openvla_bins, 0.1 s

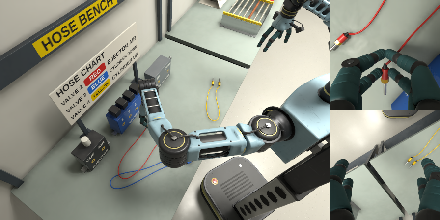R 499 -313 945, -1 57 82, -87 40 -28, 112, tips 19 -66 131, 19 66 131, -19 66 131, -19 -66 131. L -71 64 975, 0 70 71, -100 5 -5, 0, tips 19 6 130, 19 -5 130, -19 -12 130, -19 13 130. Base. Camera 913, 1 -57 -82

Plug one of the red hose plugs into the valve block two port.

128 128 128 128 128 128 255 128 128 128 128 128 128 128 128 128 128 128 128 127 128 128 128 116 110 0 128 128 128 128 128 128 128 128 128 128 128 128 128 128 128
